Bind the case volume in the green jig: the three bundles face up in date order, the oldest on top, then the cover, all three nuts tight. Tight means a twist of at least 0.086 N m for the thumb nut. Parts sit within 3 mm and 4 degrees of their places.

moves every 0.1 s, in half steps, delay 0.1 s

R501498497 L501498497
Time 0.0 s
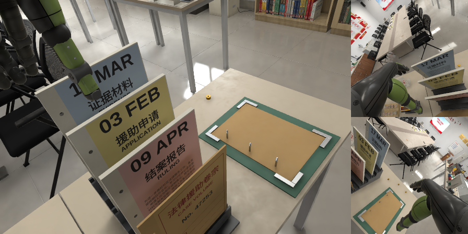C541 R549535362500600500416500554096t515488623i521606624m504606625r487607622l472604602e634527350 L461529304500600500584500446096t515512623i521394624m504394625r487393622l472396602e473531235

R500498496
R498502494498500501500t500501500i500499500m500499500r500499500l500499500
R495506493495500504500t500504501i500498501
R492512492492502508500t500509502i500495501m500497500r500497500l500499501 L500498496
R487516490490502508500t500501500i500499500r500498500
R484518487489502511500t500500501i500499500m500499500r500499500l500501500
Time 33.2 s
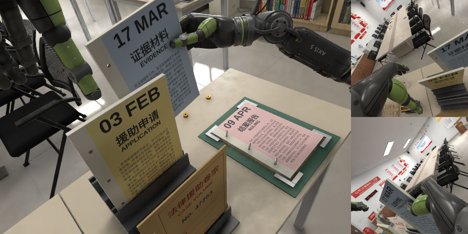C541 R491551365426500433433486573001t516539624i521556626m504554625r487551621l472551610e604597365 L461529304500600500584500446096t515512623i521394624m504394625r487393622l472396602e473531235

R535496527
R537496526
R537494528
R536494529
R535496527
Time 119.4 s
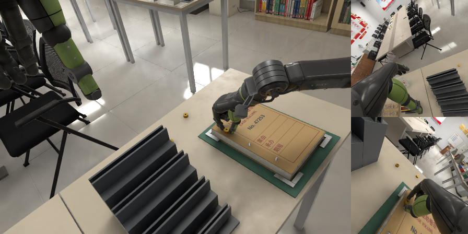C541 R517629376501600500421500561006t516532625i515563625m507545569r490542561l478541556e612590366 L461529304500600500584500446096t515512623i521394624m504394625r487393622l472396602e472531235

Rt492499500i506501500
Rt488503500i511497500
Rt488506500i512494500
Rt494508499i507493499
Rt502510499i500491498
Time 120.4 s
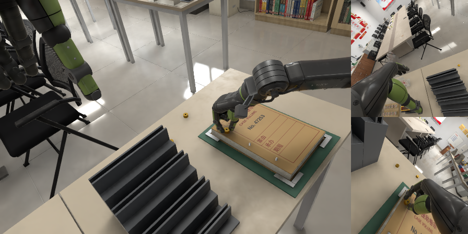C541 R516629376501600500421500561000t505538624i524557625m507545569r490542561l478541556e612590366 L461529304500600500584500446096t515512623i521394624m504394625r487393622l472396602e472531235

Rt511509497i496491496
Rt511510496
Rt510511496i496490496
Rt510512496
Rt509513496
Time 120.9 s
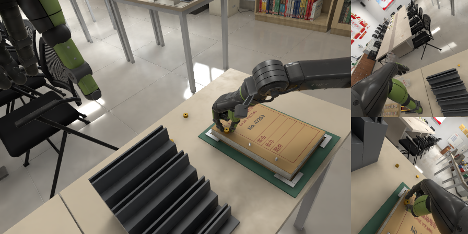C541 R516629376501600500421500561003t511535625i519560625m507545569r490542561l478541556e612590366 L461529304500600500584500446096t515512623i521394624m504394625r487393622l472396602e472531235

hold
Rt503499500i498502500
Rt503496500i498505500
Rt501496499
Rt496498499i504502499
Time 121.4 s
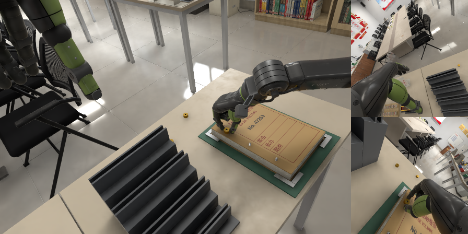C541 R517629376501600500421500561008t516532625i515564625m507545569r490542561l478541556e612590366 L461529304500600500584500446096t515512623i521394624m504394625r487393622l472396602e472531235

Rt489501500i509498500
Rt487505500i512495500
Rt491507500i509494500
Rt498509500i502492499
Rt506511499i496490497
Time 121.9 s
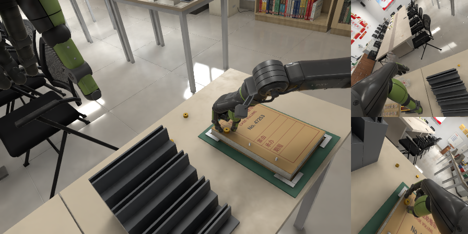C541 R517629376501600500421500561002t502535624i528560625m507545569r490542561l478541556e612590366 L461529304500600500584500446096t515512623i521394624m504394625r487393622l472396602e472531235

Rt510512498i494488496
Rt511507499i495491497
hold
Rt510508498
Rt510509497i496491496
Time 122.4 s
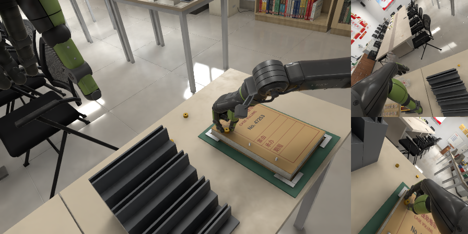C541 R516629376501600500421500561000t506538625i524558625m507545569r490542561l478541556e612590366 L461529304500600500584500446096t515512623i521394624m504394625r487393622l472396602e472531235

Rt511510497
Rt511510496i495490495
Rt511512496i496489496
hold
Rt509513495
